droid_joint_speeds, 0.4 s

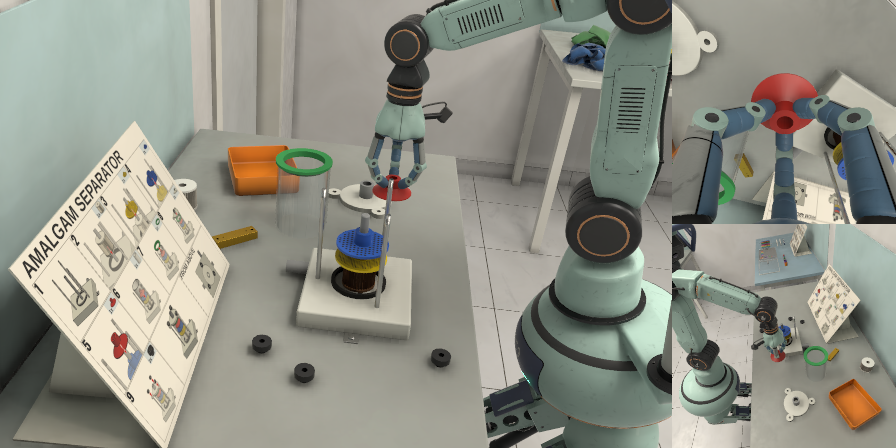R joints 21 -10 116 5 63 -105, 311 -113 150, 0 1 -100, 14 99 1, 20, tips 0 -17 146, 16 9 145, -16 10 146. Torso joints 155. Base. Camera 494 969 685, -7 -86 -51, -100 4 7

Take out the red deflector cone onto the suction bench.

[0.21, 0.30, 0.35, 0.09, -0.63, -0.31, 0.96, 0.000, 0.000, 0.000, -0.001, 0.003, 0.000, 0.000, 0.000, -0.002, 0.000, 0.000, 0.000, 0.000]
